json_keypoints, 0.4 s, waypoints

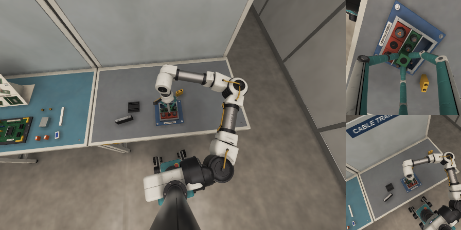R 476 -83 104, -1 -7 -100, 99 -13 0, 29, tips 0 -19 199, 19 10 199, -20 11 199. Base. Camera 96 -19 944, 35 -8 -93, -23 -97 0
{"arm": {"points": [477.0, -74.2, 223.5, 451.5, -79.7, 103.8, 500.4, -86.1, 103.8], "thumb": [0.0, -19.3, 198.6], "index": [18.7, 10.4, 198.9], "middle": [-19.7, 10.7, 198.9]}, "base": [0.0, 0.0, 0.000]}

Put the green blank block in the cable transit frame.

{"arm": {"points": [475.0, -90.1, 211.8, 458.1, -86.6, 91.8, 491.9, -91.1, 91.8], "thumb": [0.0, -18.1, 197.8], "index": [9.7, 8.4, 196.9], "middle": [-10.2, 8.7, 196.9]}, "base": [0.7, -0.5, 0.000]}
